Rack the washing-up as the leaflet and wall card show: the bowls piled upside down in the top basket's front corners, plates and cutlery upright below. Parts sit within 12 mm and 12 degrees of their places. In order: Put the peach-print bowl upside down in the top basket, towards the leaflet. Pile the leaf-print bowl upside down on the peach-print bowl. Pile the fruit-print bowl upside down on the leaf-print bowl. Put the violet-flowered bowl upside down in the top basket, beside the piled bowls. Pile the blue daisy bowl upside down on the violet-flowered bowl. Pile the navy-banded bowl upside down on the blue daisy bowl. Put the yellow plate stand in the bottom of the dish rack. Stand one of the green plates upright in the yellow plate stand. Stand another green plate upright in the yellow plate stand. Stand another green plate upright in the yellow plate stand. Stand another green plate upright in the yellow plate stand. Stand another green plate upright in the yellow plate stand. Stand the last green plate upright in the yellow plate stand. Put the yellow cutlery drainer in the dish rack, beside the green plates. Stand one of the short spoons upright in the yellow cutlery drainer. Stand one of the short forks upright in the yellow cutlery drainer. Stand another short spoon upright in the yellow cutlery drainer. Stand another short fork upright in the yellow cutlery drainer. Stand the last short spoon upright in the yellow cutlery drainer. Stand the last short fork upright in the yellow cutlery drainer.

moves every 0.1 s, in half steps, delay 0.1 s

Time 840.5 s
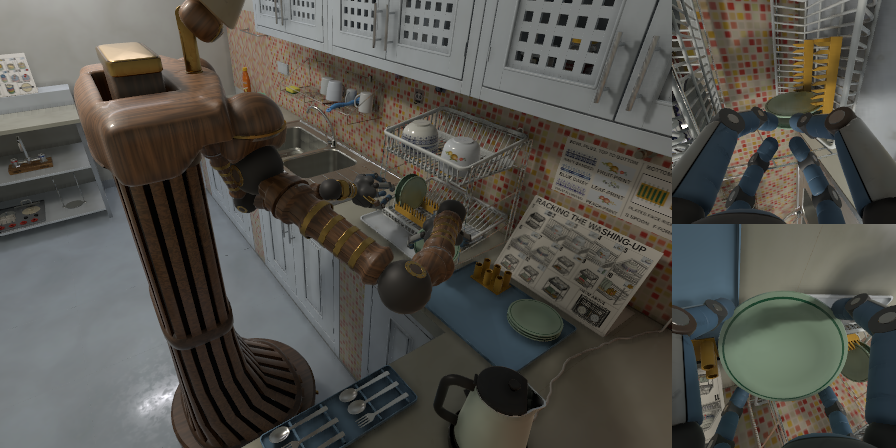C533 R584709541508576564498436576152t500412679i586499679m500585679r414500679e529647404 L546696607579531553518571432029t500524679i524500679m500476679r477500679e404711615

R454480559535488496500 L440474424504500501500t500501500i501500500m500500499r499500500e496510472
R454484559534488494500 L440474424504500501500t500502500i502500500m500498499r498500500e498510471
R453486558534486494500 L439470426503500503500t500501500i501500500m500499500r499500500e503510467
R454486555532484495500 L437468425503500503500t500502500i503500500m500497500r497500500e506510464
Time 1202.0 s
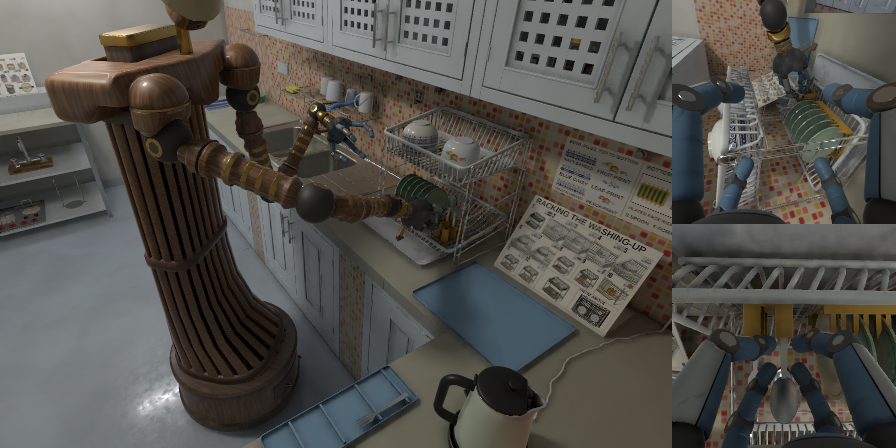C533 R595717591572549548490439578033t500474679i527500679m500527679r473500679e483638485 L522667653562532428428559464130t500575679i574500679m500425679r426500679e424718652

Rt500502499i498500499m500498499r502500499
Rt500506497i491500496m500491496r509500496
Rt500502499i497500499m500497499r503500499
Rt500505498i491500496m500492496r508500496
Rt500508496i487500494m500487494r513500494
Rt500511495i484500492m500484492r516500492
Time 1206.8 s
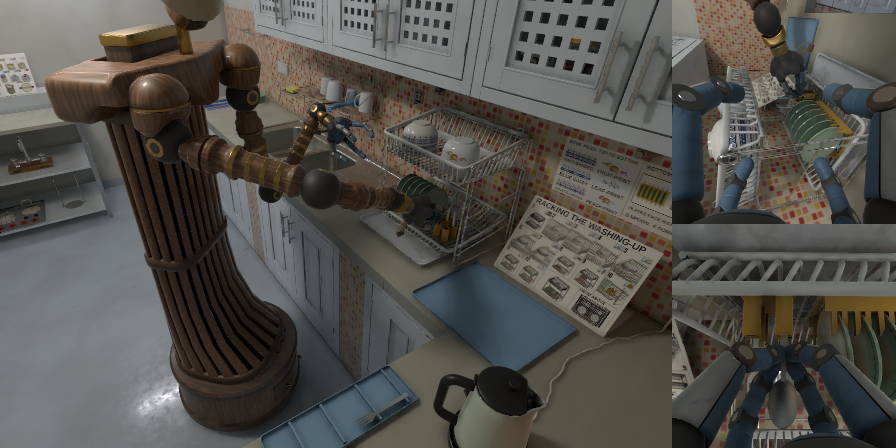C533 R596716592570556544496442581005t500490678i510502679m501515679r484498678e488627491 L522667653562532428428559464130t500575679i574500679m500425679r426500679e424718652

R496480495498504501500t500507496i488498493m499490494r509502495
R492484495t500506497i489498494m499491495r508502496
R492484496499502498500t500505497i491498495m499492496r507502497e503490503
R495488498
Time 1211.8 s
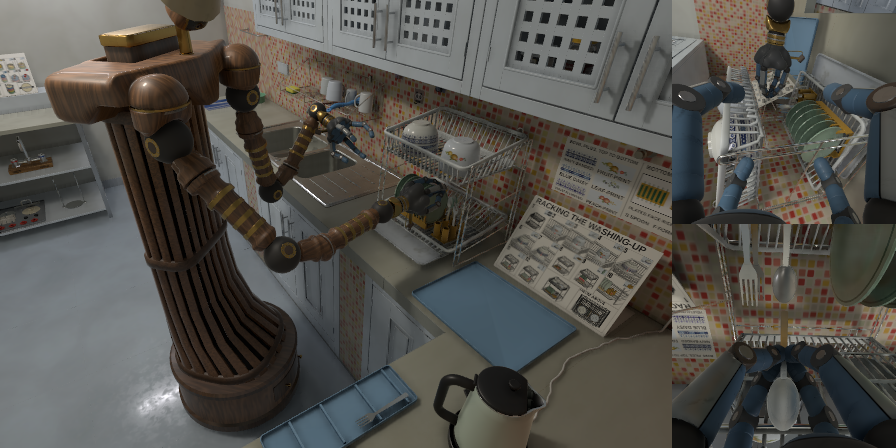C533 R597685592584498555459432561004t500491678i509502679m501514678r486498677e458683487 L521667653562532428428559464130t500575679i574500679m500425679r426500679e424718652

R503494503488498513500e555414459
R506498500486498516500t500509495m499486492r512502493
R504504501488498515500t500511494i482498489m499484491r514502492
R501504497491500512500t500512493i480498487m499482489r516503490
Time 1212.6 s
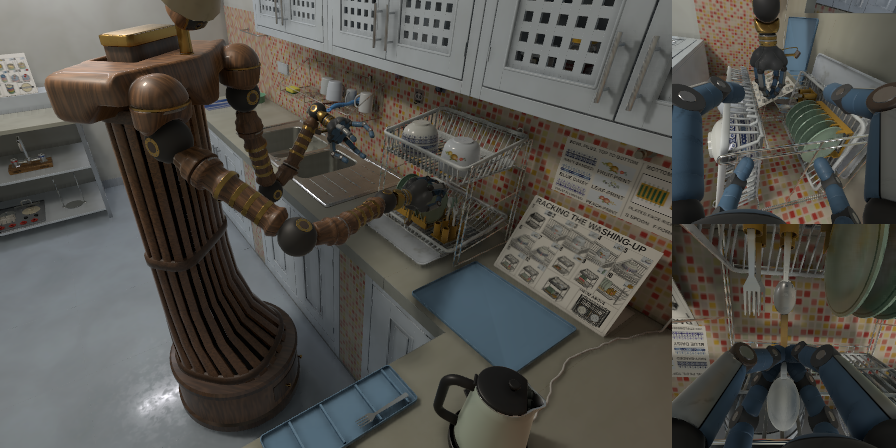C533 R598687592582515555467434567003t500491678i509502679m501514678r486497677e470660477 L521667653562532428428559464130t500575679i574500679m500425679r426500679e424718652

R491498493
R489498493
R489498493t500506496i488498493m499489494r508503495
R490498495t500506497i489498494m499490495r507503496
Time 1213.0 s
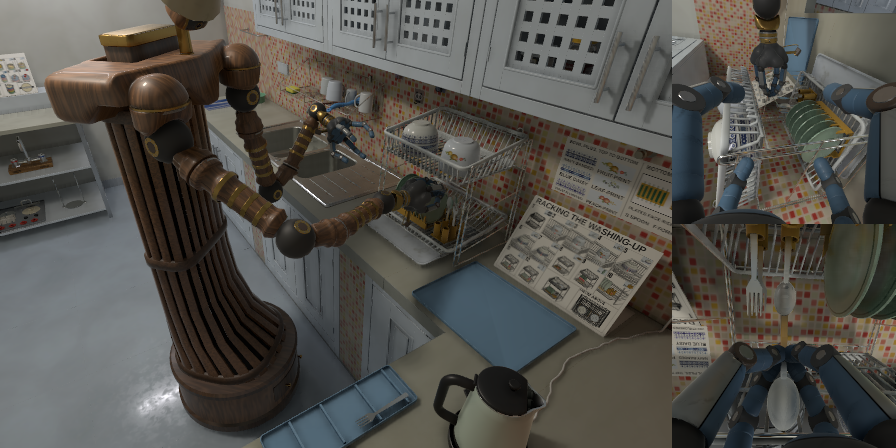C533 R596687591582515555467434567004t500491678i509502679m501515678r486497677e469660475 L522667653562532428428559464130t500575679i574500679m500425679r426500679e424718652

R491496493t500507496i487498493m499488494r509503495
R493488492502500495500t500509495i485498491m499486492r512503493
R497498499500500500500t500510494i483498489m499484491r514503492
hold
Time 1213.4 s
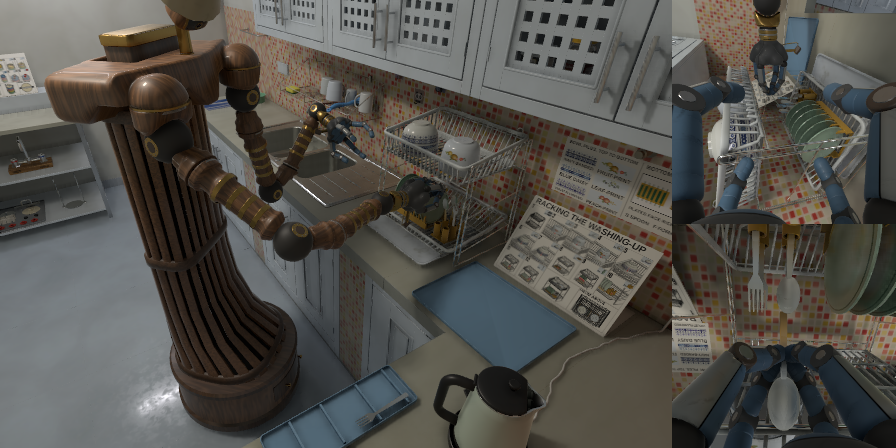C533 R595687590582515555467434567004t500491678i509502679m501514678r486497677e469661475 L521667653562532428428559464130t500575679i574500679m500425679r426500679e424718652

hold
hold
hold
R494484496502500495500t500509495i485498491m499486492r512503494
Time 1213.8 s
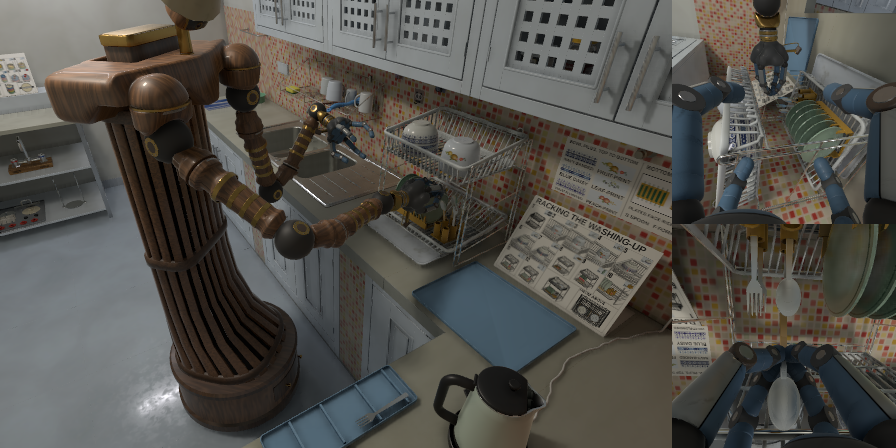C533 R595687591582515555467434567003t500491678i509502679m501514678r486497677e469660475 L522667653562532428428559464130t500575679i574500679m500425679r426500679e424718652

R494476489505500492500m499487492r511503494
R506484475504500494500m499486492r512503493
R519494463t500506496i488498493m499490494r508503495
R525498457501500497500t500505497i490498495m499492496r506503497
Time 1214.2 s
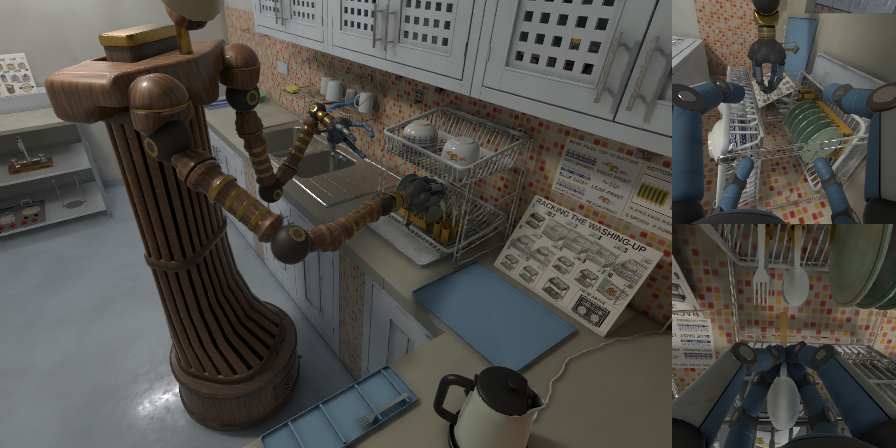C533 R597684586583511555465434566004t500491678i509502679m501514678r486497677e466664473 L521667653562532428428559464130t500575679i574500679m500425679r426500679e424718652

R525496457
R513496472t500506497i489498494m499490495r508503496
Rt500508496i487498492m499488494r510502495
R494496502t500508495i486498491m499487493r511502494
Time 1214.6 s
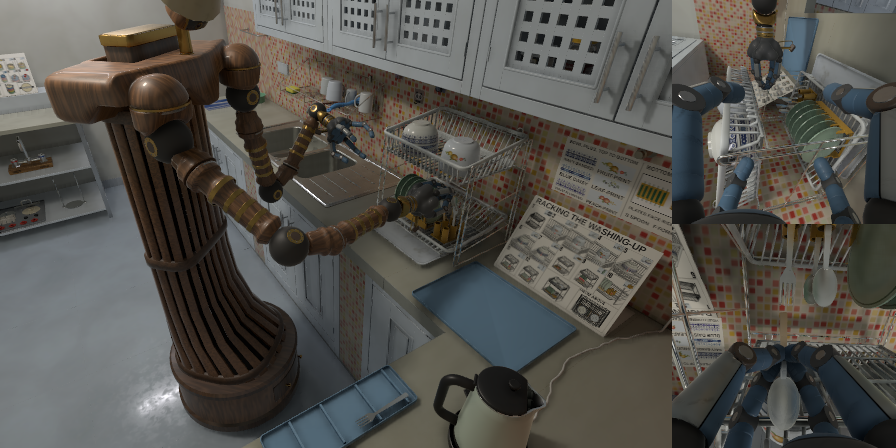C533 R601684580583510555464434566004t500491678i510502679m501515678r485497677e465664472 L522667653562532428428559464130t500575679i574500679m500425679r426500679e424718652

Rt500508495
hold
hold
hold
R497500499t500509494i484498490m499485491r513503492
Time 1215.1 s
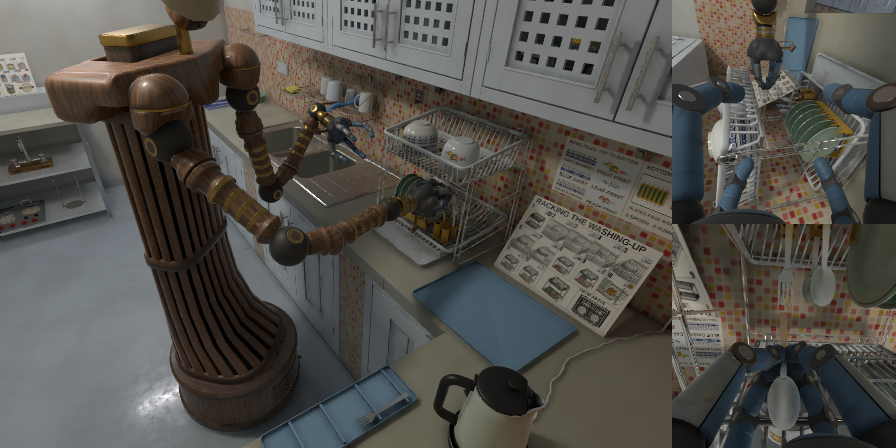C533 R601684581583510555464434566004t500491678i509502679m501514678r486497677e465664472 L522667653562532428428559464130t500575679i574500679m500425679r426500679e424718652

R497504499t500511494i482498489m499483490r515503492
Rt500512493i480498487m499482489r516503490
Rt500508496i486498492m499488493r510503494
Rt500508495i485498491m499487492r511503493
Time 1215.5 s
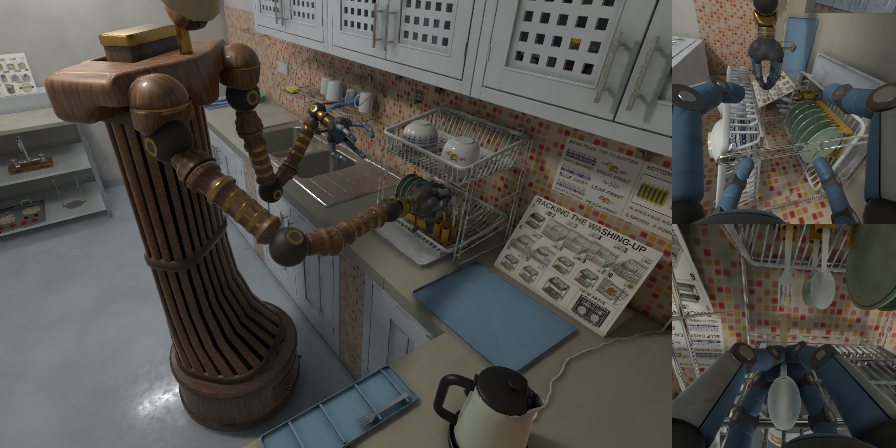C533 R601685581583510555464434566003t500491678i509502679m501514678r486497677e465665473 L522667653562532428428559464130t500575679i574500679m500425679r426500679e424718652

Rr511503494
Rt500505497i490498495m499492496r506503497
hold
R490498495i490498494
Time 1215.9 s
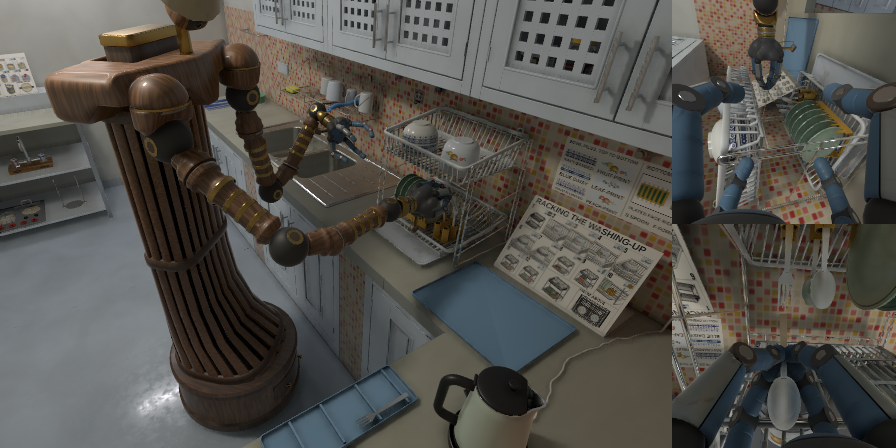C533 R601685581583510555464434566004t500491678i510502679m501515678r485498677e465665473 L522667653562532428428559464130t500575679i574500679m500425679r426500679e424718652

R477500489499498503500t500506496i488498493m499490494r508502495
R502498499500500500500t500507496m499489494r509502495
hold
R504498505
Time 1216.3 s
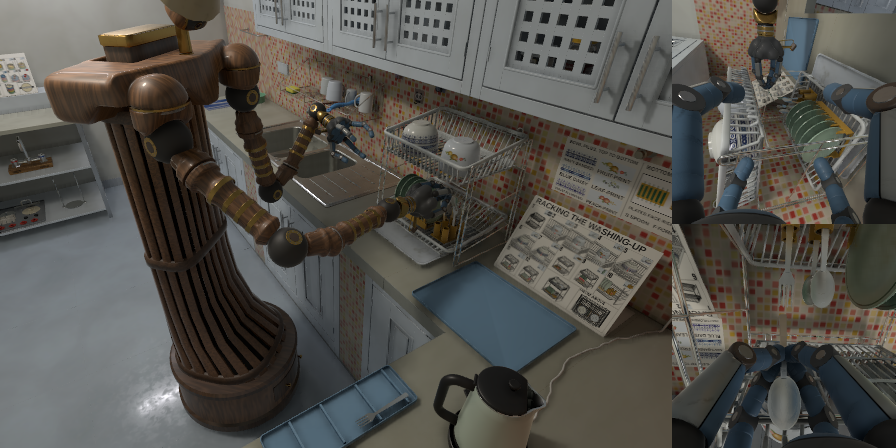C533 R601685581583510555464434566004t500491678i510502679m501515678r486497677e465665473 L521667653562532428428559464130t500575679i574500679m500425679r426500679e424718652

hold
hold
Ri487498492m499488494r510503495
Rt500508495i486498491m499487493r511503494
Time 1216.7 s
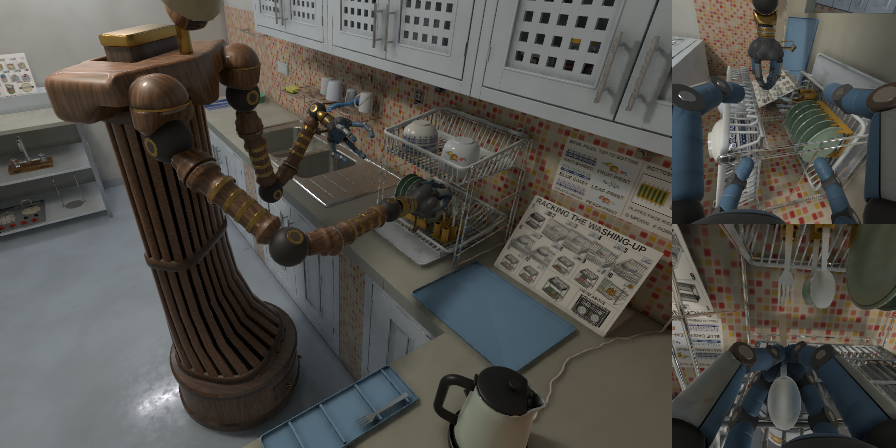C533 R601685581583510555464434566004t500491678i510502679m501515678r486497677e465664472 L521667653562532428428559464130t500575679i574500679m500425679r426500679e424718652

R496498499t500510494i484498490m499485491r513503493
R477498489498498501500
R451498477497496503500t500509495m499486492r512503493
R444496476496496508500
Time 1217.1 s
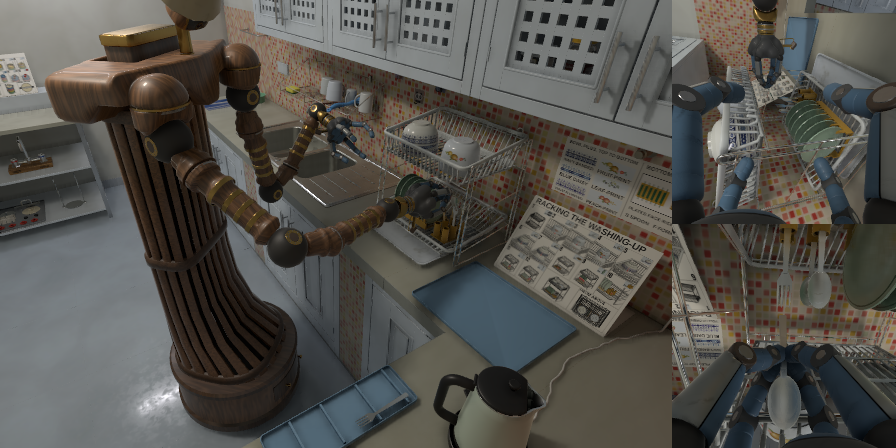C533 R596685578582512556464434566003t500491678i509502679m501514678r486497677e463663467 L522667653562531428428559464130t500575679i574500679m500425679r426500679e424718652

R454494485493498511500
R465496498490498514500i485498491
R471500508489498517500
R479510514487500517500
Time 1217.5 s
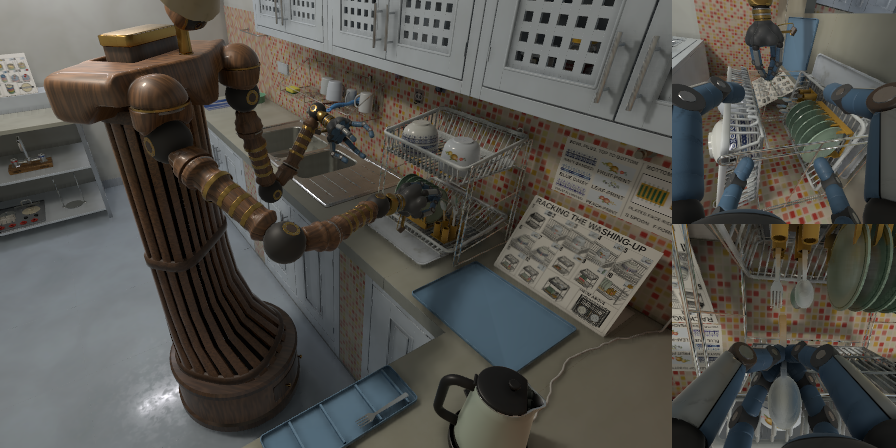C533 R587685577580523556470435570003t500491678i509502679m501514678r486497677e467647459 L521667653562532428428559464130t500575679i574500679m500425679r426500679e424718652

R488520519488500519500
R495526521488500519500
R497530522487498517500
R499530520489498517500e540428541
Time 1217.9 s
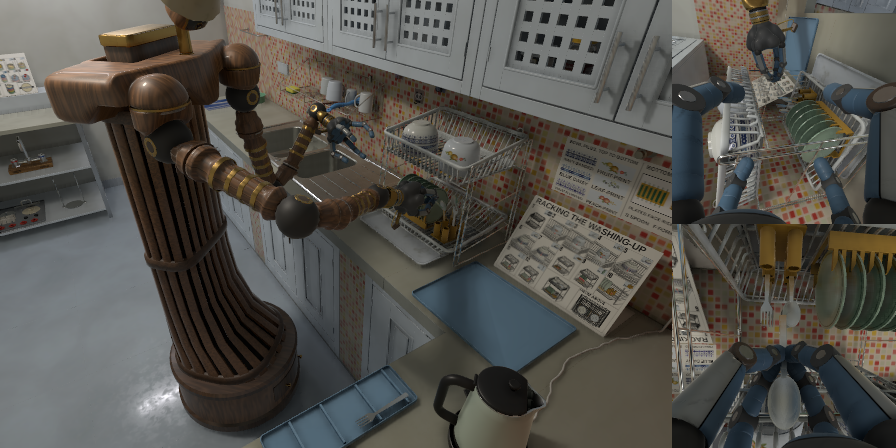C533 R586692582575538553478438575003t500491678i509502679m501514678r486497677e476631464 L522667653562532428428559464130t500575679i574500679m500425679r426500679e424718652

R501530515491500516500e538434546
R505526513490500514500e535444549
R507524512490500512500e530452549
R506522511491500512500e525452546
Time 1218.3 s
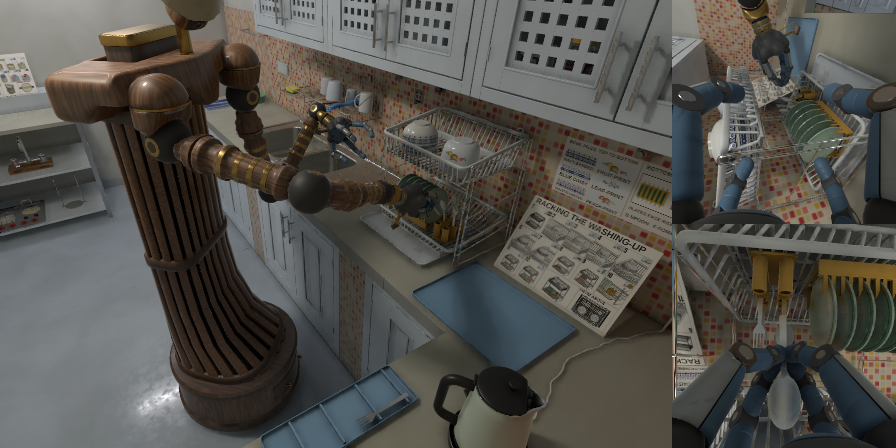C533 R587699586571550550485441579003t500491678i509502679m501514678r486497677e482620473 L522667653562532428428559464130t500575679i574500679m500425679r426500679e424718652

R507520508493500511500
R503514503495500508500
hold
hold
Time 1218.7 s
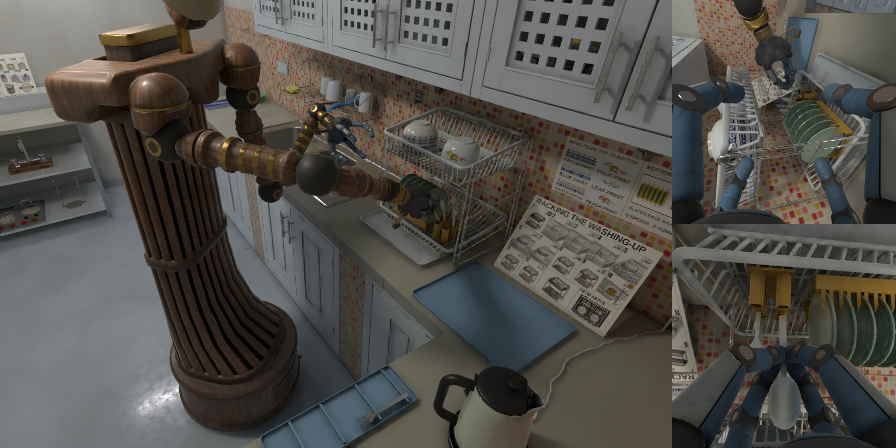C533 R589703587568555549488443581003t500491678i509502679m501514678r486497677e485614479 L522667653562532428428559464130t500575679i574500679m500425679r426500679e424717651

hold
R497498499
hold
R497502499501502502500
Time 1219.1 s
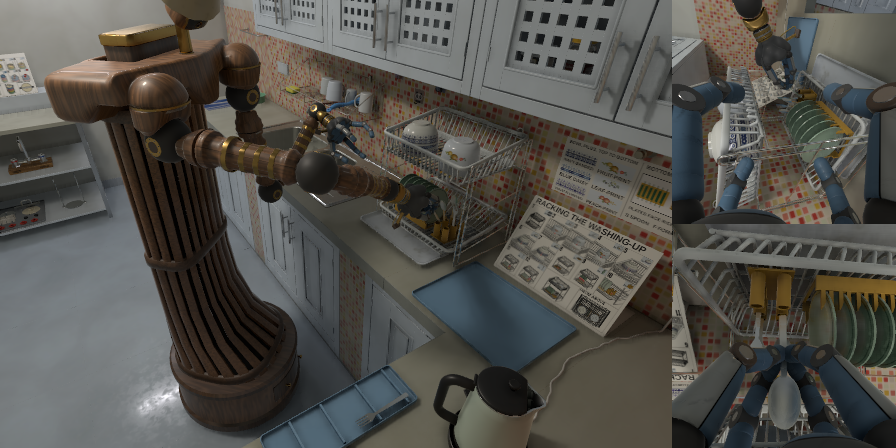C533 R589703587568555549488443581003t500491678i509502679m501514678r486497677e486613480 L521667653562532428428559464130t500575679i574500679m500425679r426500679e424717651

R498508501501506504500
R501514502502510506500
R504514505500506506500
R506512506498502505500
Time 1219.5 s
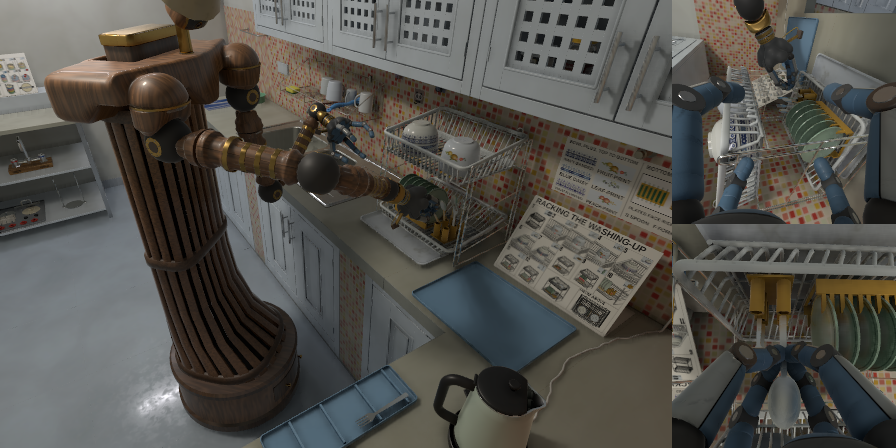C533 R590706587568558546494442581003t500491678i509502679m501514678r486497677e487614483 L521667653562532428428559464130t500575679i574500679m500425679r426500679e424717651

R506508506
R506506506
R508508505
R508508505t500508495i486498491m499487493r511503494
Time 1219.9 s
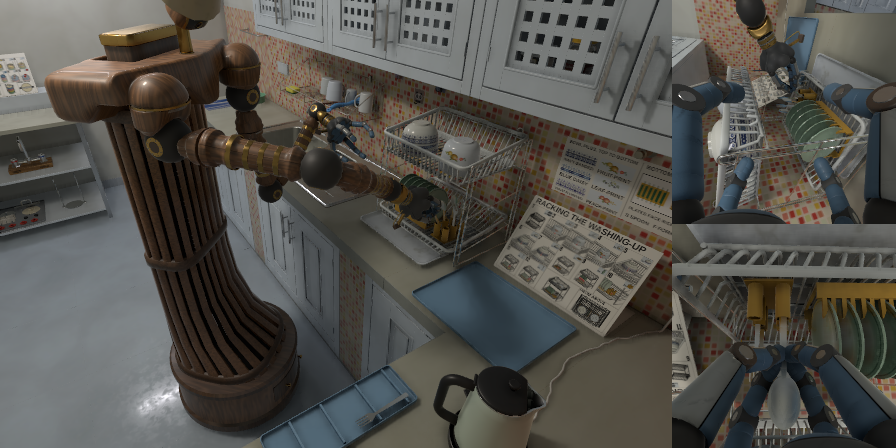C533 R592708589567559545495443582003t500491678i509502679m501514678r486497677e488614487 L521667653562532428428559464130t500575679i574500679m500425679r426500679e424717651

R506508506501500497500t500506497i489498494m499491495r507503496
R508508505503500497500
R508512505503500497500
R506512506503500497500
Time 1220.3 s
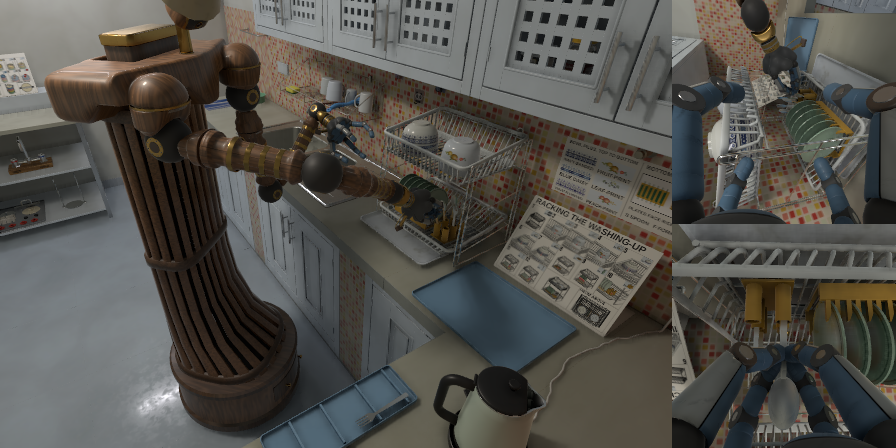C533 R595711591568557546494442581004t500491678i510502679m501515678r485498677e488619489 L521667653562532428428559464130t500575679i574500679m500425679r426500679e424717651

R504512505503500497500
R503512501
R502512499501502497500r508502496
R503514501
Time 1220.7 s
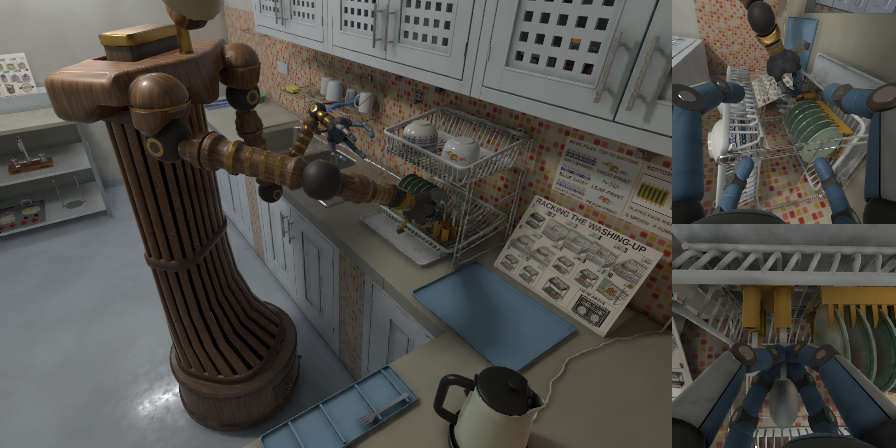C533 R596714592569556546494441580004t500491678i510502679m501515678r485498677e488624489 L521667653562532428428559464130t500575679i574500679m500425679r426500679e424717651

R503514501501500497500
R501510502
R500506500502500499500
R497500499
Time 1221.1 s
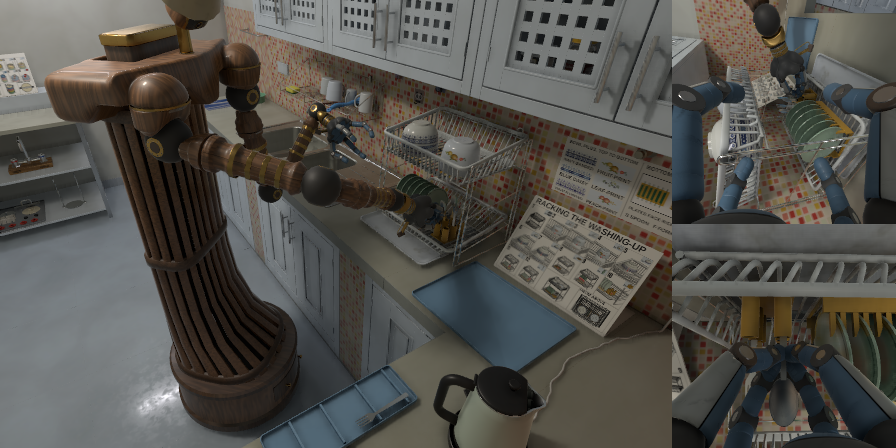C533 R597717592569555547493440580004t500491678i510502679m501515678r485498678e487628490 L522667653562532428428559464130t500575679i574500679m500425679r426500679e424717651

hold
hold
Rt500504498i493499496m499494497r506501497
Rt500501499i498500499m500498499r501500499
R500496500t500499500i501500500m500501500r499500500
